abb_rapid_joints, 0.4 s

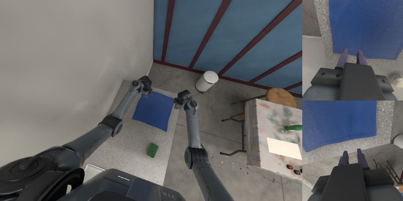R joints 22 -3 -10 67 -31 -89 -43, 527 -116 238, 0 0 -100, 100 -10 0, 30. L joints 27 -1 -7 60 -34 -86 -55, 557 160 239, 0 0 -100, -100 9 0, 30. Torso joints 786. Base. Head 17 69. Camera 213 16 1053, 34 10 -93, 29 -96 0
T_ROB_R: MoveAbsJ [21.9,-3.5,-10.3,66.7,-30.8,-88.8,-42.8], vmax, fine, tool0;
T_ROB_R: g_MoveTo 29.6;
T_ROB_L: MoveAbsJ [26.7,-0.7,-6.6,60.3,-34.5,-86.1,-54.7], vmax, fine, tool0;
T_ROB_L: g_MoveTo 30.3;
Set_torso [786.0];
Set_base [0.0,0.0,0.0];
Set_head [16.8,68.8];

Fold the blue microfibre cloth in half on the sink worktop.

T_ROB_R: MoveAbsJ [21.8,-3.5,-10.3,66.9,-30.8,-88.9,-42.8], vmax, fine, tool0;
T_ROB_L: MoveAbsJ [26.8,-0.8,-6.5,60.2,-34.5,-86.2,-54.7], vmax, fine, tool0;
Set_base [72.7,-5.9,2.4];
